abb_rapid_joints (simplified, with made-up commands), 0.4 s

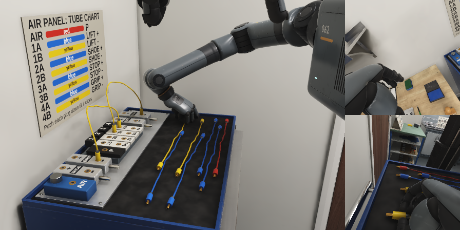R joints 40 71 -60 83 91 -106 -125, 419 -496 -1, -12 -39 -91, -88 47 -9, 1, tips 18 33 107, 25 57 108, 6 44 71, -13 41 62. L joints 71 128 -44 114 -63 73 -164, 421 332 441, 0 0 -100, -100 0 0, 96, tips 17 13 122, 29 -106 123, 6 -107 125, -18 -107 121. Torso joints 795. Base. Camera 460 652 453, 1 -94 -35, -100 -1 0
T_ROB_R: MoveAbsJ [40.2,71.4,-59.6,82.7,91.5,-105.5,-124.8], v10, fine, tool0;
T_ROB_R: g_MoveTo 0.8;
T_ROB_R: Set_thumb [17.6,33.2,107.0];
T_ROB_R: Set_index [24.9,57.3,108.5];
T_ROB_R: Set_middle [5.6,43.7,70.7];
T_ROB_R: Set_ring [-13.2,40.7,62.4];
T_ROB_L: MoveAbsJ [71.2,127.9,-44.2,113.7,-63.4,72.9,-164.4], v10, fine, tool0;
T_ROB_L: g_MoveTo 96.0;
T_ROB_L: Set_thumb [16.9,12.6,122.0];
T_ROB_L: Set_index [29.1,-106.0,123.5];
T_ROB_L: Set_middle [5.6,-106.9,124.6];
T_ROB_L: Set_ring [-18.0,-107.0,121.0];
Set_torso [795.3];
Set_base [0.0,0.0,0.0];

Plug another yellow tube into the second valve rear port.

T_ROB_R: MoveAbsJ [40.3,71.8,-59.4,83.2,91.8,-105.9,-124.6], v10, fine, tool0;
T_ROB_R: g_MoveTo 0.5;
T_ROB_R: Set_thumb [17.7,36.3,106.6];
T_ROB_R: Set_index [24.9,54.3,107.4];
T_ROB_R: Set_middle [5.6,43.7,66.0];
T_ROB_R: Set_ring [-13.3,41.2,58.5];
T_ROB_L: MoveAbsJ [71.2,128.0,-44.3,113.7,-63.3,72.9,-164.5], v10, fine, tool0;
